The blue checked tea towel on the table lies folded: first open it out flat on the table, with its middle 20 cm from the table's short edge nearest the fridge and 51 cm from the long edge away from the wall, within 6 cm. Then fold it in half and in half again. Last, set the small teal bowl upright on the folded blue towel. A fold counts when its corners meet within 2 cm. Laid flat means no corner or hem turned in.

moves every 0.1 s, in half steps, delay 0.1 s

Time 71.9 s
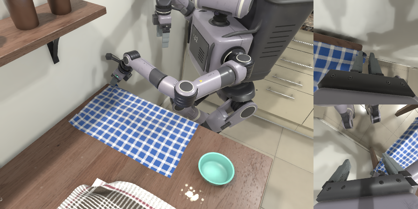C545 R509632485500600500521500402094e507592556 L449679472451582530549497587020e528642406

hold
hold
hold
L501496499
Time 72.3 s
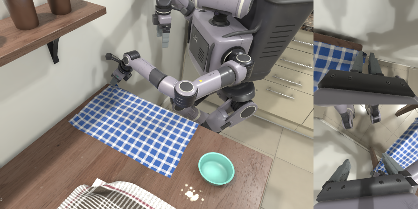C545 R509632485500600500521500402094e507592556 L449679471451582530549497587020e528642406

L503488497
L510466493
L517444486501498499500
L521442470501490493500
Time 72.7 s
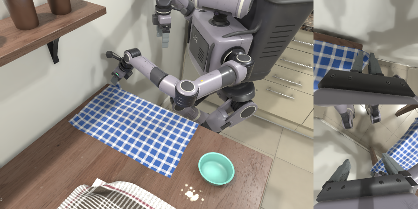C545 R509632485500600500521500402094e507592556 L450674470452582530549497587020e529641405

L523456455503480483500
L522474442504472476500
L519482437504468473500
L519486434503466472500
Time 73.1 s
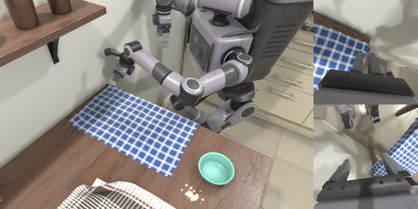C545 R509632485500600500521500402094e507592556 L455666460458587525533489594020e531635401

L520488435504466473500
L516490448502472479500
L510494468502484487500
L504498487501492493500
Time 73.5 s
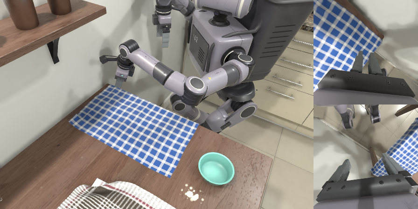C545 R509632485500600500521500402094e507592556 L458663447470593519509483598020e533632399

hold
L500500500
hold
hold
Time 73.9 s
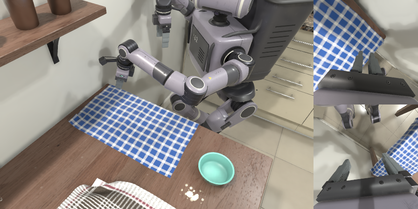C545 R509632485500600500521500402094e507592556 L459663446471594519507482598020e533632399

hold
hold
hold
hold
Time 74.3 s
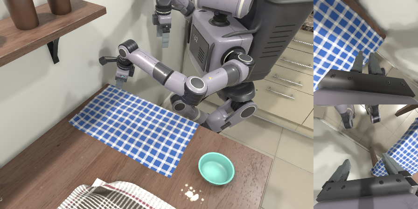C545 R509632485500600500521500402094e507592556 L459663446471594519507482598020e533632399

hold
hold
hold
L502500487499494499540
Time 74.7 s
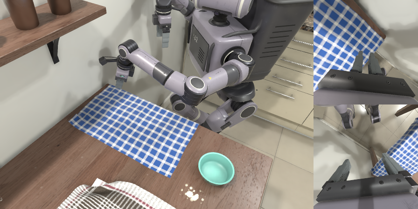C545 R509632485500600500521500402094e507592556 L459663446471594519507482598020e533632399

L503502472497486494540
L505508439499472487540
L506512412499458482540e516486485
L508512397496450479540e511484489
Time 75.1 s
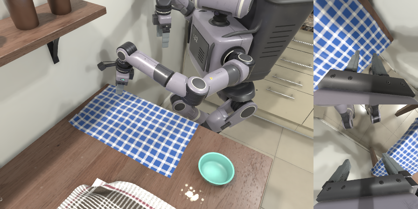C545 R509632485500600500521500402094e507592556 L459665437475596514490483598053e534631397

L509510395496448479534e509494492
L511514394496448479500
L512516393497446477500
L511512397496448479500
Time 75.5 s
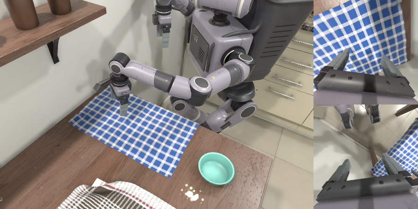C545 R509632485500600500521500402094e507592556 L461667414488599504451490587094e536629395

L509514401495452480500
L506522412494460489500
L504530424494468497500
L502536431494476500500
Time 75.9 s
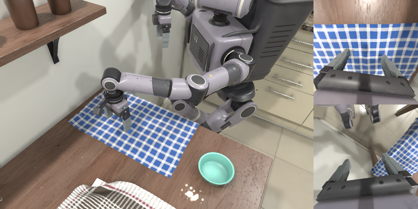C545 R509632485500600500521500402094e507592556 L463672393499600499424499565094e534629398

L501534438494480503500
L499524456494486503500
L500514475497492503500
L497506491
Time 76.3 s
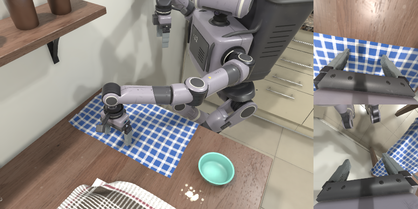C545 R509632485500600500521500402094e507592556 L463678382498600496416500555094e534632398

hold
hold
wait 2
L500500500
L500504500
